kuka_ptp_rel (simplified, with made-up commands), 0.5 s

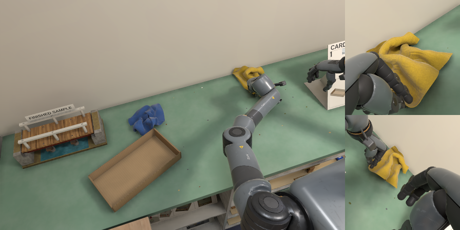R joints -4 73 14 130 68 -74 24, 501 -361 183, 0 0 -100, 99 17 0, 52, tips 17 12 123, 27 81 124, 6 81 125, -16 81 121. L joints 75 -1 -77 48 44 -47 69, 675 -215 27, -1 -21 -98, -98 21 -4, 0, tips 10 -45 122, 23 -44 122, 6 -44 67, -13 -40 59. Torso joints 655. Camera -50 464 1027, 60 -19 -77, -38 -92 -7

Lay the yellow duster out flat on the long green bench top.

R: PTP_REL {A1 -0.01, A2 -0.03, A3 -0.01, A4 -0.09, A5 0.02, A6 0.04, A7 -0.08}
R: GRIP(52.5)
L: PTP_REL {A1 -2.28, A2 10.75, A3 2.16, A4 18.37, A5 -4.08, A6 -8.71, A7 3.84}
L: SET_thumb({thumb_x -0.9, thumb_y 5.8, thumb_z 3.4})
L: SET_index({index_x 0.6, index_y -5.5, index_z 4.3})
L: SET_middle({middle_x 0.0, middle_y -1.4, middle_z -2.1})
L: SET_ring({ring_x 0.0, ring_y -1.0, ring_z -1.0})
